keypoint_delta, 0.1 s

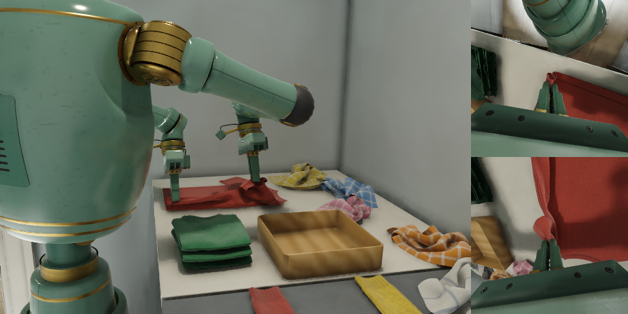R 58 342 1157, 12 94 -32, -29 34 89, 4. L -162 383 1107, 8 92 -39, -21 40 89, 4. Base. Camera 1222, 0 24 97, 100 -1 0

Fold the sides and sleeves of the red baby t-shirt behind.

R487510524518490489510497494 L496504515504495486505488480 B500500500
